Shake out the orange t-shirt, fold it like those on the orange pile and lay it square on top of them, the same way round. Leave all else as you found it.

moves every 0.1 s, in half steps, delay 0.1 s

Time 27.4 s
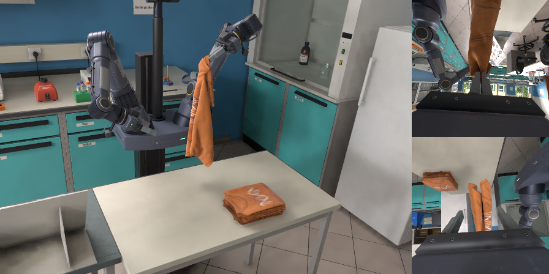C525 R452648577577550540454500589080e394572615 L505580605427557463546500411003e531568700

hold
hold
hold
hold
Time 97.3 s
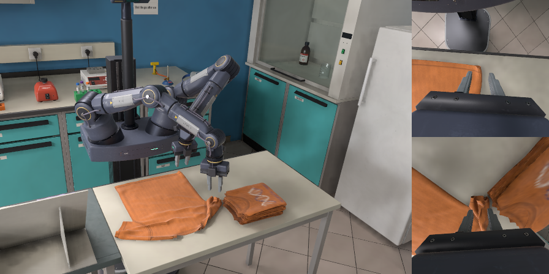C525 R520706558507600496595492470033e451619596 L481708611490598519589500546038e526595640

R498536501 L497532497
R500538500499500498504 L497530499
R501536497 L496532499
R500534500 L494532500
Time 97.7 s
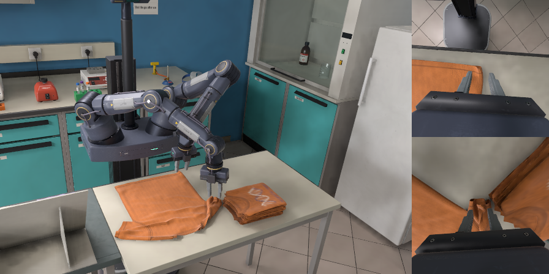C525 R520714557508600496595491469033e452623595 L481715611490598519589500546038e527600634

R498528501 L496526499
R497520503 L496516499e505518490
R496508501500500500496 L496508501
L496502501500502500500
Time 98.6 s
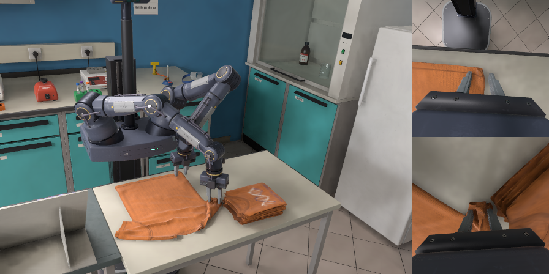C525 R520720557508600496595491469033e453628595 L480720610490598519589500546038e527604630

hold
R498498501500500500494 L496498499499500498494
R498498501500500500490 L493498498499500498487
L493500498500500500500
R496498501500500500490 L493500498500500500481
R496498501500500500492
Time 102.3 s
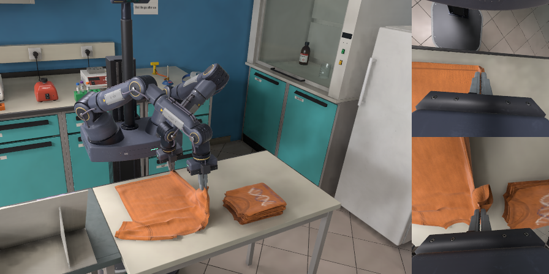C525 R505693540511599497589492544003e439606585 L469711605510595529586477545003e512600615

R461498477497468499500 L483500493505500490500
R463502476497470497500 L486500494503500491500
R464506480499470496500 L486500494504500492500
R462514479499470496500 L484502495506500492500
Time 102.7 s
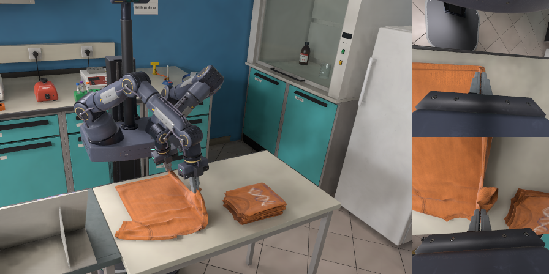C525 R497694535513599499577491563003e434602580 L466711603516593532585470544003e506602610

R462518479498470494500 L485504492505500490500
R462520481498470494500 L486506494505500490500
R461522483496470495500 L484506495503500491500
R463526484497470497500 L486504496504500492500
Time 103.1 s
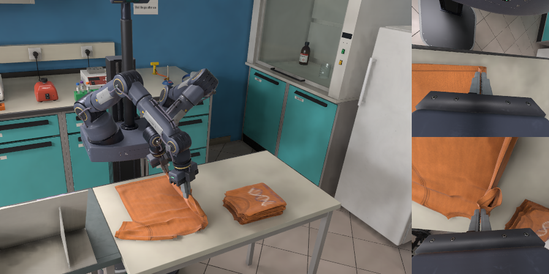C525 R489699531516599500561490579003e427600574 L463713602522591535582463543003e500604605

R465526484499470496500 L488504495504500492500
R468526485498470494500 L489506497506500492500
R469526489496470493500 L489508497503500491500
R472528490496470493500 L489508497504500492500
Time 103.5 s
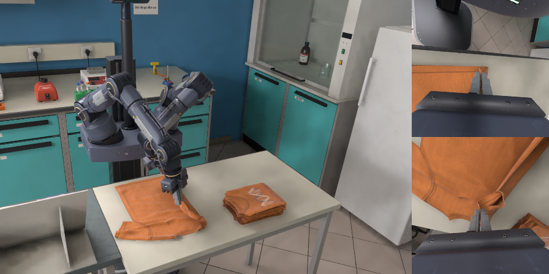C525 R483704528519598502544489589003e423601569 L461714601527589538580458542003e497606602

R473534488498470492500 L491508497504500492500
R475540487498470492500 L492510496504500492500
R479540488498472492500 L492512496502500493500
R485532492498478492500 L495510497503500495500
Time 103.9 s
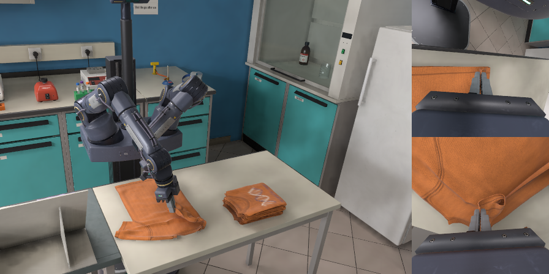C525 R478713525524597505521490597003e416606561 L459716600532586540577452541003e490610597

R488524495498484494500 L496508499
R494512500 L498504501
hold
hold
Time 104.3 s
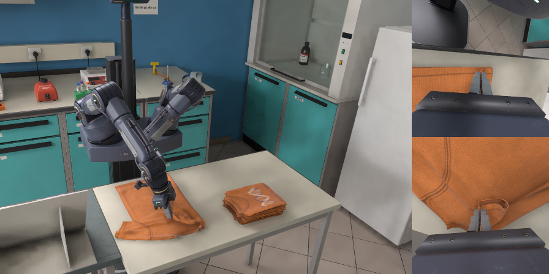C525 R476716524526596506514490599003e414608558 L459717599533585541577450540003e489611596

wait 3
R499500503498498501500
L501500502
R501498502
hold
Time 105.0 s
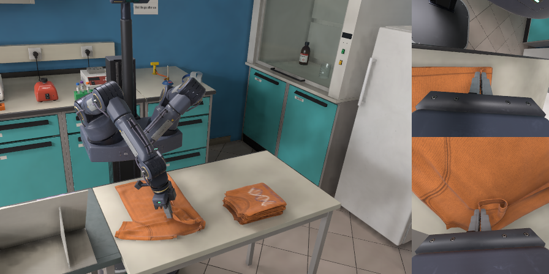C525 R476716525526596506513491599003e414608558 L459717599533585541577451541003e489611596

hold
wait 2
R498502501500500500515 L499500503500500500507
R498506501500500500523 L499500503500500500517
R498506501 L496498501
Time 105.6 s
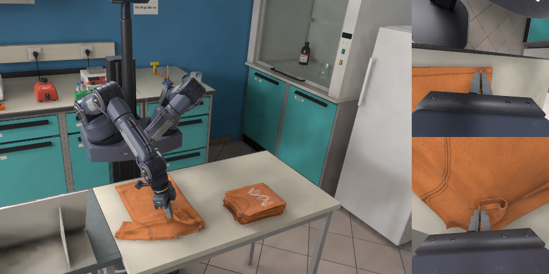C525 R476716525526596506513491599003e414608558 L459718599533585541577451541003e489611596

R501504502 L496498501
R501502502
hold
hold
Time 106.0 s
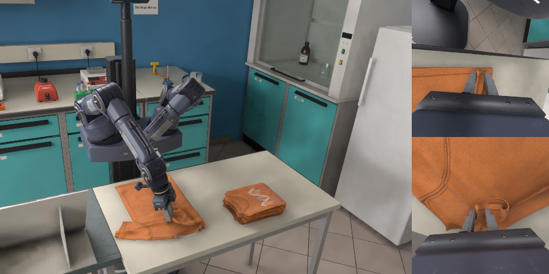C525 R476717524526596506513491599026e415609558 L458718599533585541577451540020e489611596

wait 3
R496480501 L494482494e503498501
R494460500500500500505 L487464485499500498505e499490504
R491438499 L479448475
R487432498500502500504 L474444471500500500504
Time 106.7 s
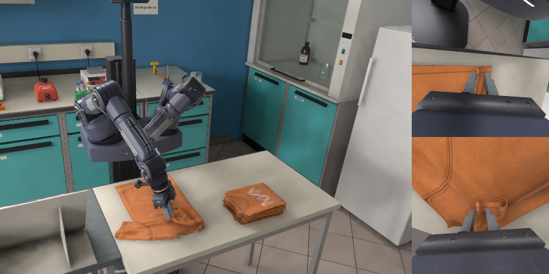C525 R476714524526596506513491599026e413606558 L457714598533585541577450541020e489610596

R480442492501510504500 L464456474499500504500
R475462489501518508500 L460472479496500508503
R470474486502526512500 L458482482494500513500
R466476486500530515504 L459484484492500513506
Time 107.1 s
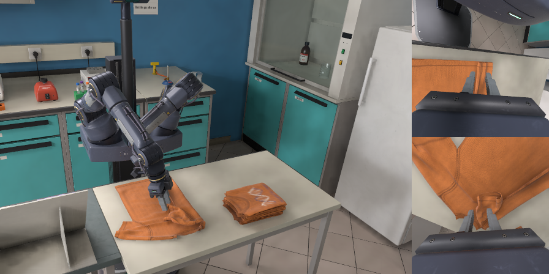C525 R471702522523597504522491597030e410598563 L449705592530587539578454541024e486605598

R458478482500530515500 L460484486492500513500
R453480479500530515506 L458484488492500513508e505498503
R448482475500530515500 L461488490492500515500
R450484474500530515503 L463492489492500515503
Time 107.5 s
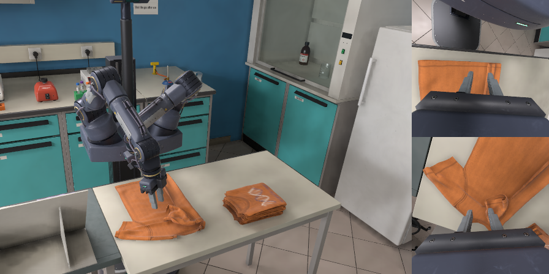C525 R464698519515599501541493591036e411595565 L442702589523591535582463543033e486604598

R448488475500530515500 L462494487492500513500
R447490473500530515500 L458496486492500513500
R447494473500532513500 L457498484492500515500
R450500474499532511500 L456498481492500515500
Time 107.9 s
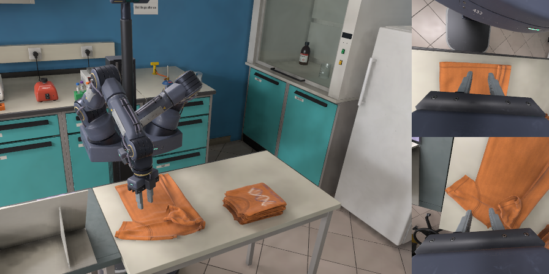C525 R451695512503600500563498578039e410594566 L432701586512595529586475545036e485605598

R448510475499532509500 L453504477491500518500
R445520474496532508504e506512492 L451512478491500518505e498522488
R445532474496532506500e507518489 L451520478491500518500e497528484
R450538474496532506500 L451522478490500516500e491526484
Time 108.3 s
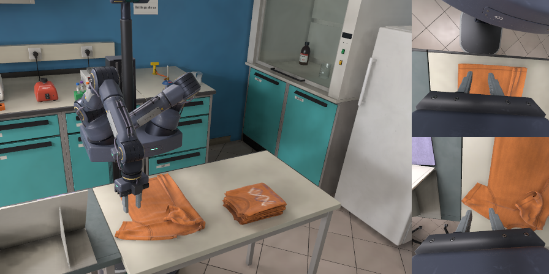C525 R440699506497600498580503560039e411596564 L422702581500597524588489546036e484608596

R455534479495526504500 L458522480490500514500
R463526484497518503497 L468518485493500511500
R479512494499510503500 L483510493496500508497
hold
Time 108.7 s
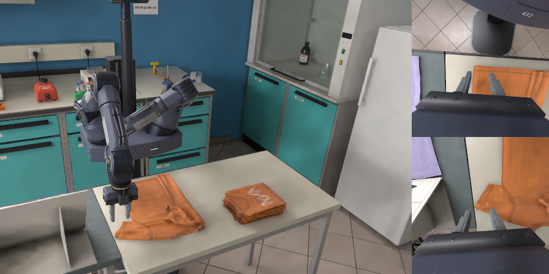C525 R432705502494600497588507547043e411599562 L415706577492598519589498546041e482611594

L501498502
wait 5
R501498504
hold
hold
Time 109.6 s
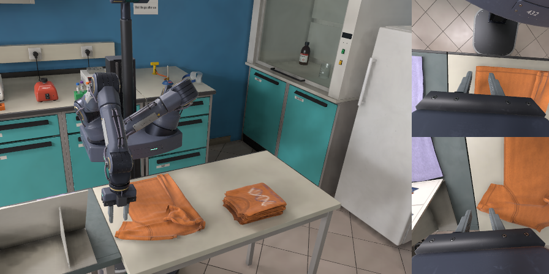C525 R431705502493600497589507546040e411599562 L414707577491598518589500546038e482612594

hold
R501504502499500498500 L499504503
R503512501 L499510503
R500520500501500497500 L500518500
R499526498501500497500 L500524500
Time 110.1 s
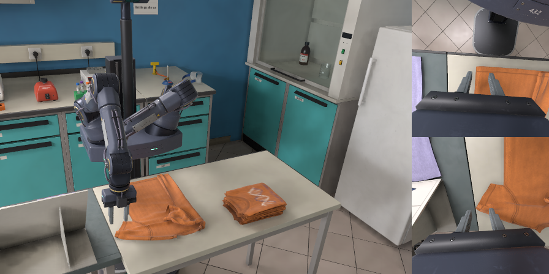C525 R432707502494600497589506546040e411600561 L414708577491598518589500546038e482612593

R499530498501500497500 L498524501
R503530497501500496500 L498524501
R503528497501500496500 L500524500
R503526497501500496500 L500524500500500500503
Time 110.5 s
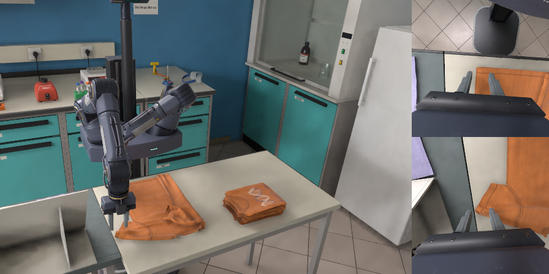C525 R432714501497600498589503546040e410605558 L414714576491598519589500546038e480616592

R502526499503500497500 L500526500
R500526500503500497500 L498528501e499524492
R500520500 L498522501
R500516500499500498500 L501514502500500500495
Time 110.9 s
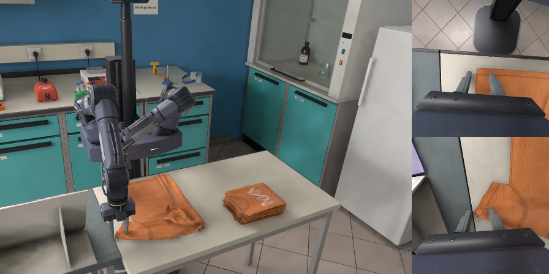C525 R432720500499600500589501546040e410609555 L413720576491598519589500546041e479620590

R500508500
L501500502
hold
hold
hold
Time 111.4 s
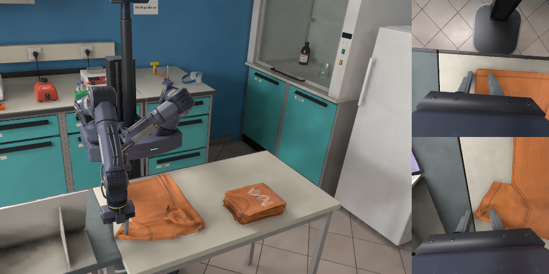C525 R432721500500600500589500546040e410610554 L413721576491598519589499546036e479620590

R501498504500500500493 L503500501498500501494
R504498505500500500487 L503502503498500501488
R506498506 L506502504
R506500506500500500490 L506502504500500500491
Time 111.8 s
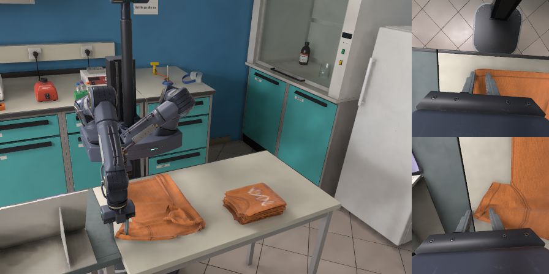C525 R432721500500600500589500546039e410610554 L414721576491598518589500546024e479620590

R504500505500500500490
R506500504500500500490 L503502503500502500496
R506498504500500500490 L504502505
R506498504500500500490 L504502505500500500496
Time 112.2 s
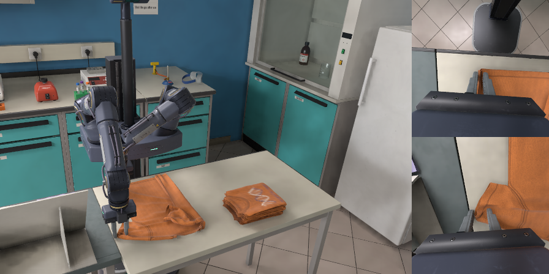C525 R434721501500600500589500546030e410610555 L415721576491598518589500545011e480620590

R505498503500500500490 L504502505
R505500503498500501491
R503500503498500501492 L504502505
R503498503500500500492 L506502504
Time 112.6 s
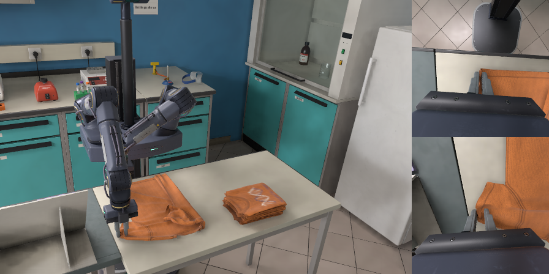C525 R435721501500600500589500546017e411610555 L415721576491598518589500546006e480619590

hold
R501500502500500500490
R501500502500500500490
R501498502500500500490
hold
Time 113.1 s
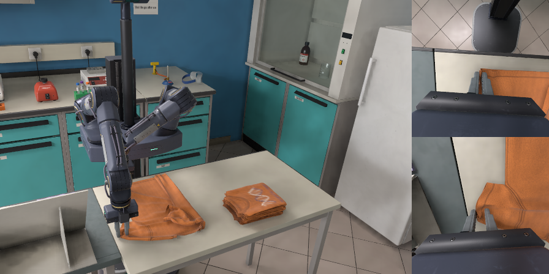C525 R435721501500600500589500546020e411610555 L416721576491598518589500546006e481619590

R499498503500500500493
R499500503500500500495
hold
hold
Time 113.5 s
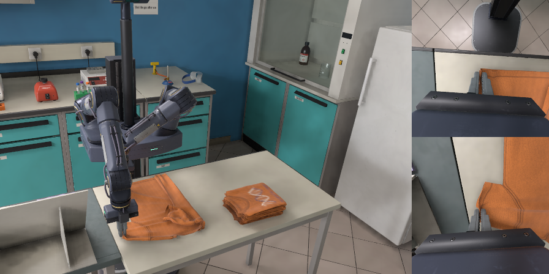C525 R435721501500600500589500546004e411610555 L416721576491598518589500546006e481619590

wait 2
R504486505499500503500 L502498506501500502500
R506470506497500505500 L502492508499500504500
R512452511494498508500 L505486509497500505500
R517444513494500508500 L505482509497500505500
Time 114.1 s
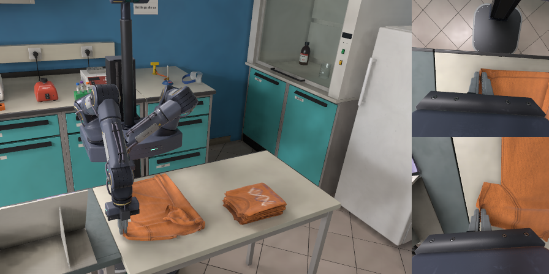C525 R436718502498600499589502546004e412608556 L416720577489598518589502546006e482619591

R524442515495500510500 L506480506498500507500
R523444513495500510500 L508480506498500507500
R528454516493500511500 L510482505496500508500
R529460518493500511500 L511484509496500508500
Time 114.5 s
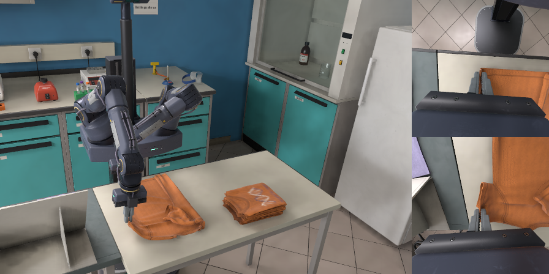C525 R440706504491599495588510546004e416602563 L418716578485597516589506546006e486616593

R534464521495500510500 L513486508496500508500
R536466522497500509500 L514488510495500510500
R542470526496500508500 L514488512494500513500
R545476530496500508500 L516488512493500511500e544500519
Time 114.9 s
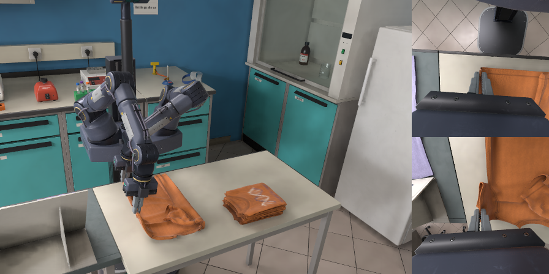C525 R448699508484598492587518545003e422599570 L420713579478597513588514546006e493614596

R550480530496500508500 L519490513495500510500e547502521
R550484532496500508500 L521492514495500510500
R548488531494500508500 L521494514494500513500
R546494531494498508500 L521496512494500513500
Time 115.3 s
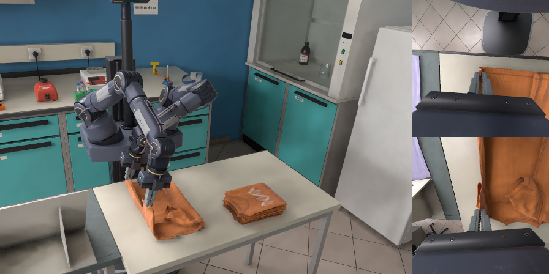C525 R458695514479597489586524545003e429600576 L424712582470595509587523545006e501613600

R546502531494498508500 L518500509495500510500
R550508530494498506500 L518504509493500511495
R552514530492500507500 L516506510494500513500
R550518526492500507500 L516508512494500513500
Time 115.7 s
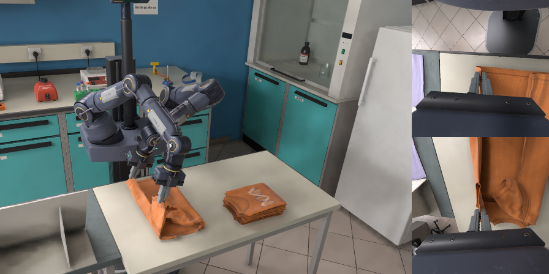C525 R468696520474595484584531544003e436604581 L429712584462592504584532544006e509613605

R548522524492498507500 L514510510494500513500
R542524524491498505500 L514510510494500513500
R535528522491498505500 L512510511495500510500
R531534519492498507500 L512510511495500510500
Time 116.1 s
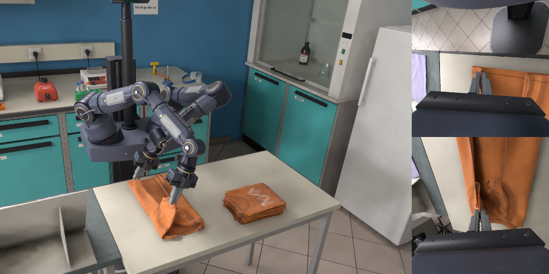C525 R478701525469593478582537543003e444612586 L432714586454589501581542542004e517617609

R529542518490498509500 L511514509495500510500
R525546517490498509500 L511516507495500510500
R519540513492498507500 L506514506494500508500
R511528509495498504500 L504512505
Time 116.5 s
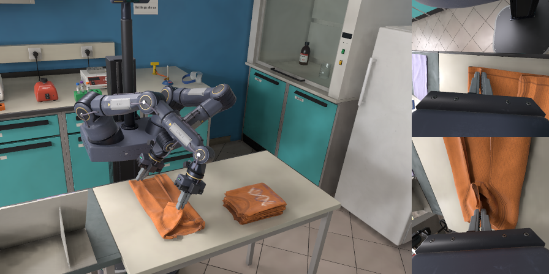C525 R485710528464589472579545541003e449624589 L435717587448585498577549540004e523621613

R504514505
R499504503498500501500
hold
R498498501
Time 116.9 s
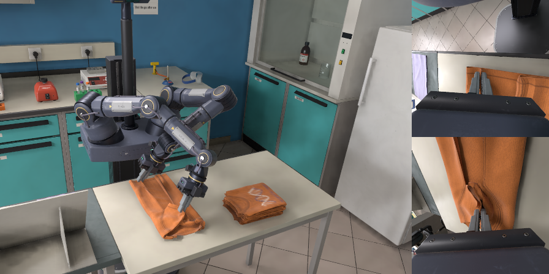C525 R486713529462588470578547541003e451628590 L435718587447585497577550540004e524622614

hold
hold
R501502504
R504506505 L501498502
R506508506 L503498503
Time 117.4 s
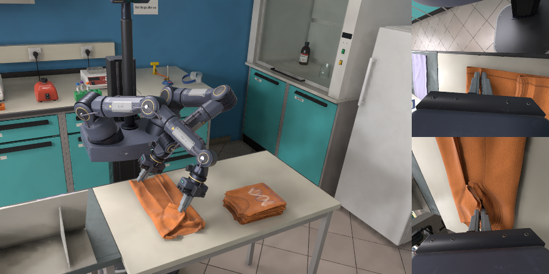C525 R486713529462588470578547541003e451629590 L435718587447585497577550540004e524622614

R506508506
hold
hold
hold
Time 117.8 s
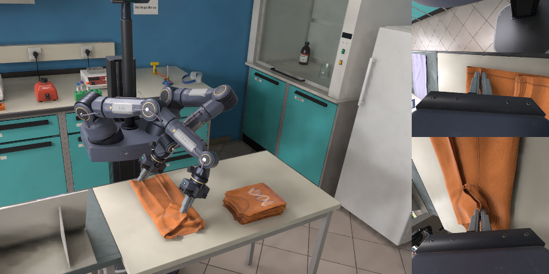C525 R488715530462588470578547541003e452632590 L436718588447585497577550540004e525622614

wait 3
R497498499
hold
R496498499
hold
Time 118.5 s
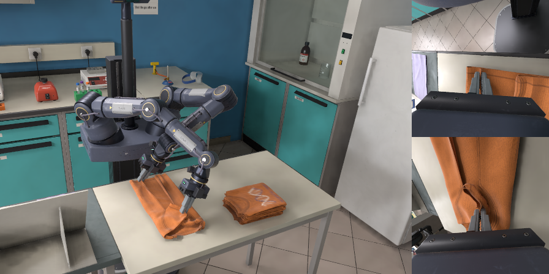C525 R488715529462588470578547541003e452632590 L436718588447585497577550540004e525622614

hold
hold
R499498503500500500508 L501498502500500500514
L501498502500500500506
L501498502
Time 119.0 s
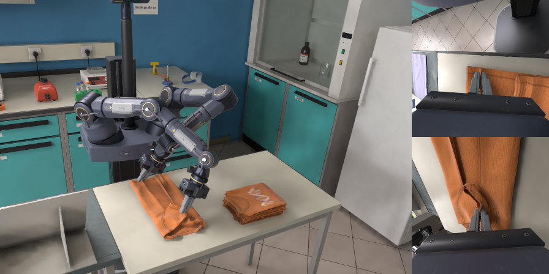C525 R488715529462588470578547541003e452631590 L436718588447585497577550540004e525622615

hold
hold
hold
hold
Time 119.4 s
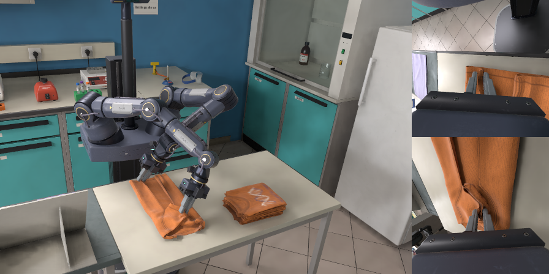C525 R488715530462588470578547541011e452632590 L436718588447585497577550540010e525622615

hold
R498498501
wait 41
R499500503500500500511 L498500501500500500510
L499500503
R499500503
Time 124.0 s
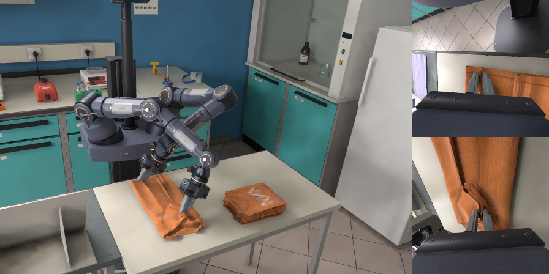C525 R488715530462588470578547541011e452632590 L436718588447584497577550540010e525622615

hold
hold
hold
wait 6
R511480509 L508482504e514500518
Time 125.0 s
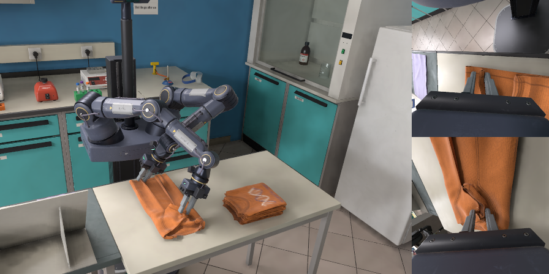C525 R488715530462588470578547541022e452632590 L437718588447584497577550540020e525622615

R525462519500500500504 L519464506500500500505e527492538
R535444529 L537446509e538484559
R531436530502498499500 L549436509499498498500
R516438516507490496500 L556440509503490495500
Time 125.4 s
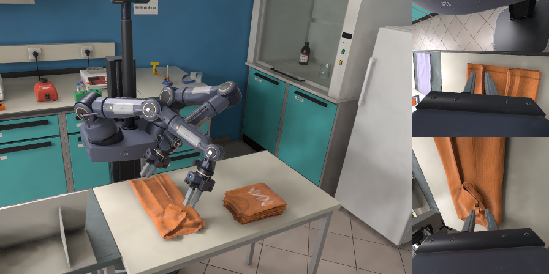C525 R494707534462588470578547541022e452632591 L442710589447585497577550540020e530620622

R494450500513480494503 L553452508507480489507
R474458483516472491500 L551456507510472484500
R463462476516470491500 L547460508510470484503
R453464471516470491500e462422485 L551462509510470484500e486442547
